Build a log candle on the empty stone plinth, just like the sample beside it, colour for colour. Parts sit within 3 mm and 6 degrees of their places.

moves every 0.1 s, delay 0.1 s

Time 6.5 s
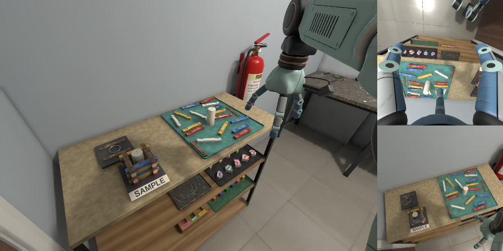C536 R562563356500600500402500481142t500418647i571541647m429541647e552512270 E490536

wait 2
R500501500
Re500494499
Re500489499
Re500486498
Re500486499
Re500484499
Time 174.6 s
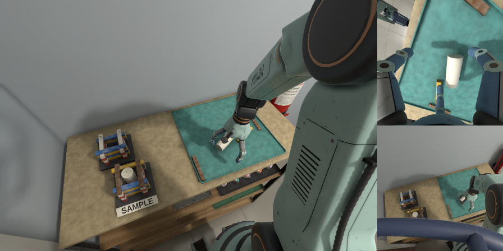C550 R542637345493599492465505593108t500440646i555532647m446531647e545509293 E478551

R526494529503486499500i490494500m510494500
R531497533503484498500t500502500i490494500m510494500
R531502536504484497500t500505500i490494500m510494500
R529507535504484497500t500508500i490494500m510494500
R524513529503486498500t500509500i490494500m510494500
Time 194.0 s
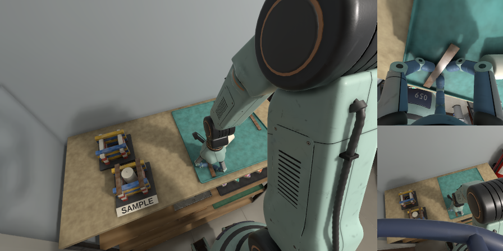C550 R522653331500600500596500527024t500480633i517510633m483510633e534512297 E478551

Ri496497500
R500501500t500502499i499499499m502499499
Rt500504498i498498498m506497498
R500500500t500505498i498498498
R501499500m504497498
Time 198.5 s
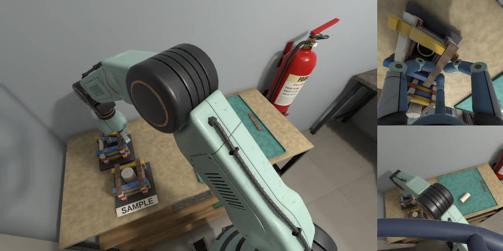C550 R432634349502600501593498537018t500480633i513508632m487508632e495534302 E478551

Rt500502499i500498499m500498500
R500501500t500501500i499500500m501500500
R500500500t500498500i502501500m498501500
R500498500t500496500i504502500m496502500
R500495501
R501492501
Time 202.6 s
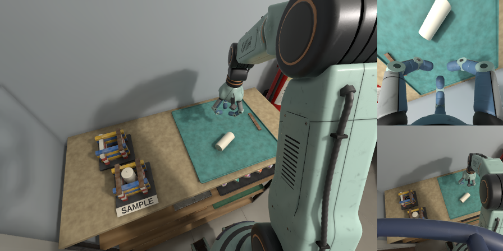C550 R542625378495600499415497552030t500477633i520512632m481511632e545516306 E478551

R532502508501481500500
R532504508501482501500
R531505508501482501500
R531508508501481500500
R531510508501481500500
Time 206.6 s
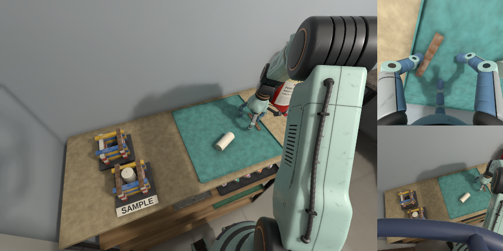C550 R572648386493600499404493475074t500455647i539523646m461522646e558530322 E478551

R485501496
R487500497
R492497498
R499494500
R507495502500500498500
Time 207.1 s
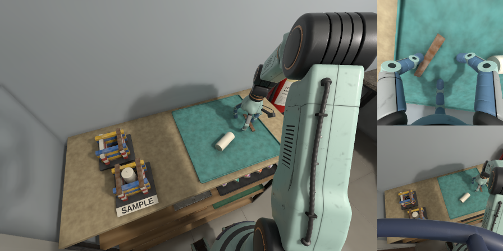C550 R566647384493600499404493475074t500455647i539523646m461522646e556528321 E478551

R513497503501500496500
R515498504501500496500
R514498504501500496500
R508500502
R503500501
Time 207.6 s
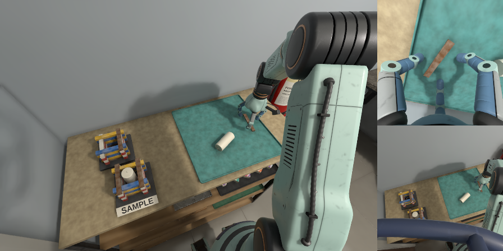C550 R573646386499600500403499475074t500455647i539523646m461522646e557528321 E478551

hold
hold
Rt500505496i494496493m506496493
Rt500510492i489493487m511493487
Rt500512487i489494488m511494488
Rt500511490i491495493m509495493
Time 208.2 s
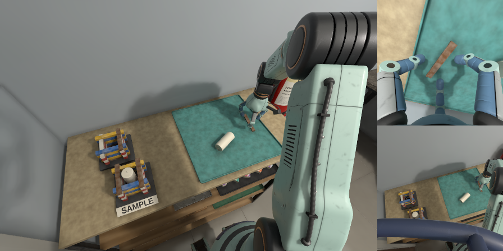C550 R573646386500600500403500474055t500463641i530517637m470517637e557528321 E478551

Rt500508494i497499497m503499497
Ri497498499m504498499
Rt500503499i497498499m503498499
Rt500498502i496497498m504498498
Rt500503499i487492493m513492493
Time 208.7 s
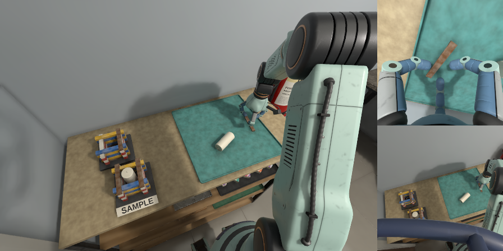C550 R573646386500600500403500474037t500473633i523513632m478513632e557528321 E478551

Rt500502499i499500500m501500500
Rt500503499m498501502
R498501500500502500500
R497503500500504500500
R497505500500504500500i501500501
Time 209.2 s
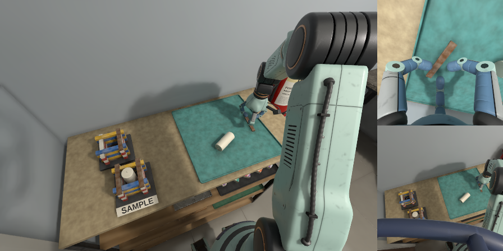C550 R572646386500600500403500477033t500475633i521512632m479512632e557529321 E478551

R498507500500503500500
R499510500
R500513500
R500513500
R500510500
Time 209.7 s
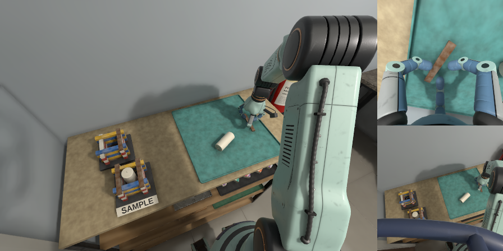C550 R572651386500600500402500480034t500475633i522512633m479512632e557531324 E478551

R500506500
hold
hold
Rt500505500i496498500m504498500
hold
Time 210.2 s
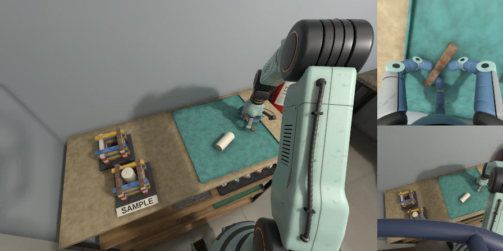C550 R572653386500600500402500480032t500476633i521512632m479512632e557532324 E478551

Ri496498500m504498500
Rt500503500i496498500m504497500
Rt500498500i496498500m504497500
Ri498499500m504497500
Rt500500499m501499499
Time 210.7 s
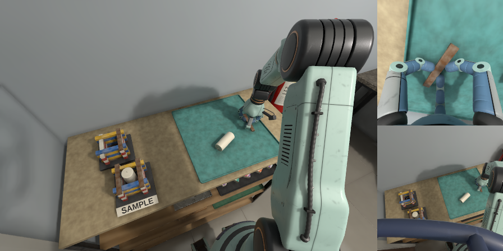C550 R572653386500600500402500480022t500478633i515509633m485509633e557532324 E478551

Rt500504499i497498498m502498498
R500500501t500505498i497497497m503498497
R500499501i496497498
R500498500
R500497499t500504499i498498499
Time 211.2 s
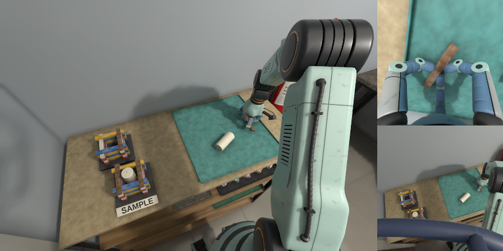C550 R572653386500600500402500480018t500480632i513508631m487509631e557532324 E478551

R500496499
R500491499
R500485499
R497476499
R492464498500499500500
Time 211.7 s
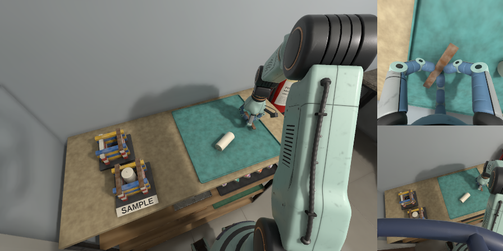C550 R571644386500600501402500480018t500480633i513509631m487509631e556528321 E478551

R483459496
R472463493500499500500
R461470490500498500500
R454479488
R451488487499499500500
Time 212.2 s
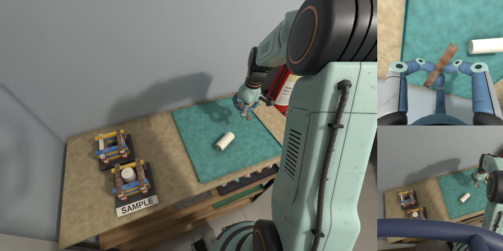C550 R554628382500600501403500477018t500480633i513509631m487509631e548518309 E478551

R448494486499498500500
R447498485
R447500484500498501500
R447500485
R447501486500499501500
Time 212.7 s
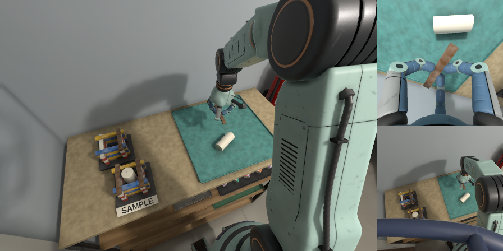C550 R525627373500600501403501474018t500480633i513509631m487509631e537514302 E478551

R448500486499498501500
R448500486499498501500
R447500486500498501500
R447500487
R448500488500499501500
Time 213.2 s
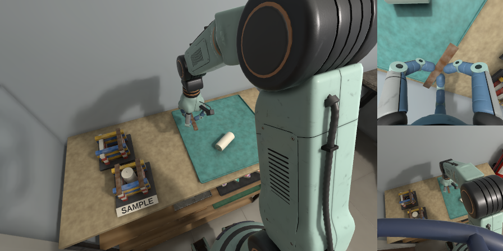C550 R497626365500600501404501472018t500480633i512509631m487509631e528515300 E478551

R447501487500498501500
R447500486
R447501485499498501500
R448501486
R447500485500498500500
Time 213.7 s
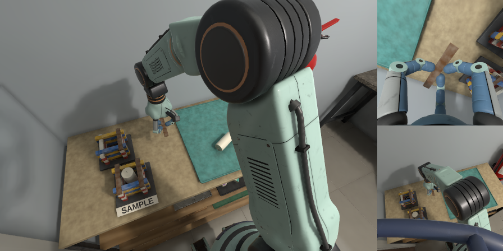C550 R468627357500600500405500469018t500480633i512509631m487509631e515519300 E478551

R446499485
R446500485500498501500
R448501485
R449500486500499501500
R449501486500498501500
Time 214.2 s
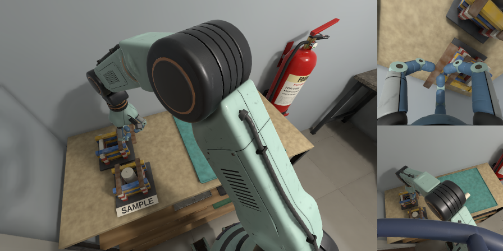C550 R438627349500600501406501466018t500480633i512509631m487509631e500528300 E478551

R449502486
R452504486500498501500
R457506488
R467508492
R482511496
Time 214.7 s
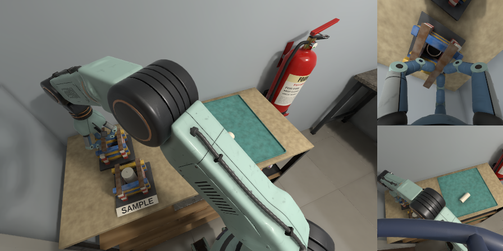C550 R414629342500600501407500464018t500480633i512509631m487509631e486541299 E478551

R493510498
hold
hold
R500500500
hold
R500500500500499498500
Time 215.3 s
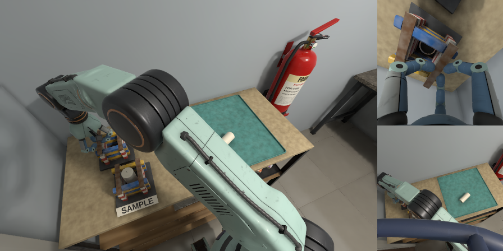C550 R412632342499600501407500464018t500480633i512509631m487509631e484543299 E478551

R500500499500499494500
R500501499500500493500
R500502499501500495500
R500503499501500498500
R501505499
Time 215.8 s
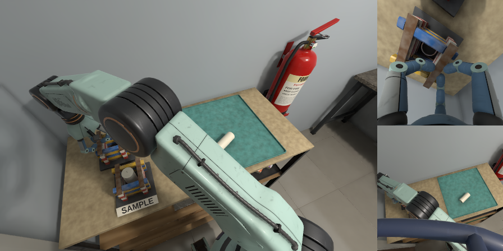C550 R413632341508600502407508463018t500480633i512509631m487509631e481547299 E478551

R501505500
R500504500
R499503500
hold
hold
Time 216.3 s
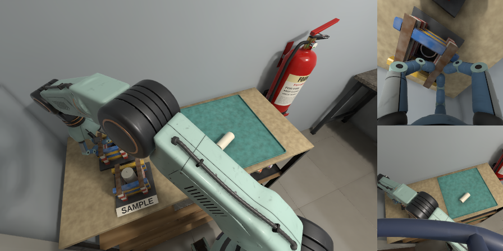C550 R413634341508600502407508463017t500480633i512509631m488509631e480548299 E478551

hold
R500501499t500503498
Rt500500499i503500501m498500501
Rt500498500i506502502m494502502
R500499500t500497500i507503502m493503502
R500496500i507503502m493503502
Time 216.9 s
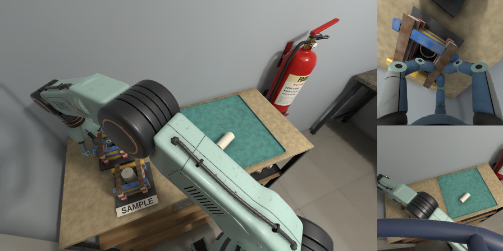C550 R413634341508600502407508463022t500479633i514510632m485510631e481547299 E478551

R500493500i506502501m494502501
R501488500m497501501
R505485500500502500500i501500500m499500500
R513486501500508500500i499499500m501499500
R522488501501515500500
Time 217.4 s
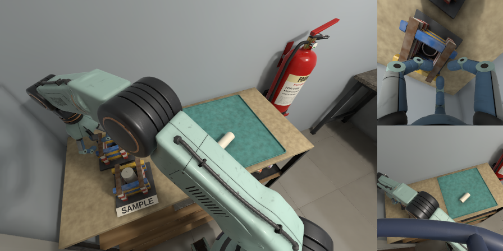C550 R416628341508600502406508468032t500477633i521512633m479512633e484543299 E478551

R527492501501518500500
R529494501501518501500
R529496501501518501500
R529497501501518500500
R529498501501518500500
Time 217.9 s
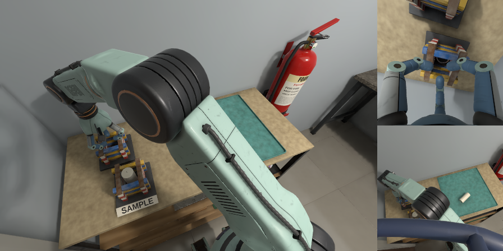C550 R431625342507600501400507502030t500477633i520511633m480511633e494531297 E478551

R528499501501519500500
R528499501501518500500
R529500502501518501500
R528500501501518501500
R528500500501518500500
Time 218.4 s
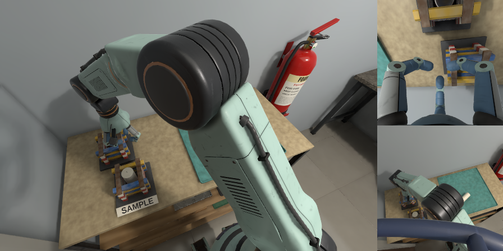C550 R445625342505600501406505533030t500477633i520511633m480511633e505522296 E478551

R529500501501518500500
R530500501500518500500
R529500502500518500500
R528500502501518500500
R528500501501518501500
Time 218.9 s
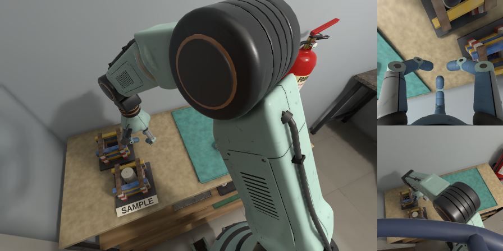C550 R461625343505600501423503563030t500477633i520511633m480511633e514516294 E478551

R528500501501518501500
R528500501501518500500
R528500501500518500500
R528499501500518500500
R528499501501518500500
